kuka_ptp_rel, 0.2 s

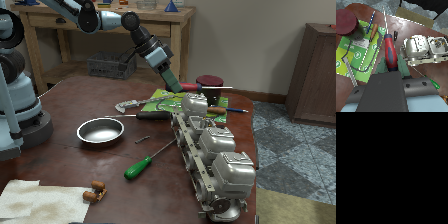R joints 20 3 125 -7 56 -2, 402 -174 139, 48 -29 -83, -32 -94 15, 32. Camera 26 -741 424, 47 74 -48, 85 -52 3

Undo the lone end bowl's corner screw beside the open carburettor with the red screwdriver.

PTP_REL {A1 -3.48, A2 -2.12, A3 -5.40, A4 -8.38, A5 -0.02, A6 -11.50}
GRIP(28.3)
